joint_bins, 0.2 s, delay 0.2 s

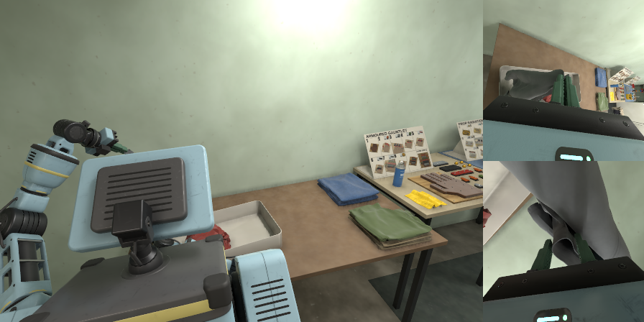R joints 67 -1 -62 99 -25 -68 86, 580 109 274, 96 27 -11, -18 86 48, 43. L joints 134 29 -61 67 87 -84 -135, 627 167 616, 65 -44 -62, -14 -87 47, 3. Torso joints 457. Base. Camera -331 -171 906, 91 -13 -40, -18 -98 -9

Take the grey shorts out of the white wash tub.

128 128 128 128 128 128 128 68 128 128 128 128 128 128 128 1 128 128 128 128
